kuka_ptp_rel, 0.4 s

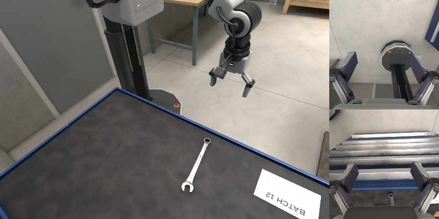R joints 115 6 55 -3 -60 -94, 710 -309 185, 0 0 -100, 100 0 0, 96. L joints 129 0 65 0 -64 0, 680 248 286, 0 0 -100, 0 -100 0, 96. Torso joints 686. Camera 852 -802 595, -46 54 -71, 81 58 -8

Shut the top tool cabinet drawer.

END
